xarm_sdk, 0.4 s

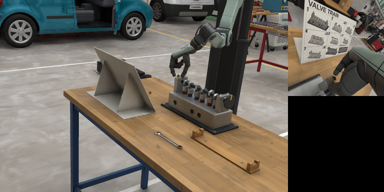R 670 -253 1045, 0 0 -100, -11 -99 0, 12, tips 20 34 149, 21 78 150, 8 53 85, -13 49 78. Base. Camera 2387 -58 1549, -92 -20 -35, -23 97 7
arm.set_servo_cartesian([669.9, -252.6, 1045.0, -179.7, 0.0, -6.4])
arm.set_gripper_position(89)
arm.move_thumb(19.7, 34.1, 148.6)
arm.move_index(20.7, 77.9, 150.4)
arm.move_middle(8.2, 52.6, 85.4)
arm.move_ring(-13.4, 49.3, 77.7)
base.move(0.0, 0.0, 0.0)

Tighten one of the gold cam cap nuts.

arm.set_servo_cartesian([670.9, -253.8, 1044.9, -179.6, 0.0, 22.9])
arm.move_thumb(19.8, 34.3, 148.6)
arm.move_index(20.6, 77.1, 150.0)
arm.move_middle(8.2, 52.4, 89.2)
arm.move_ring(-13.5, 48.7, 79.1)
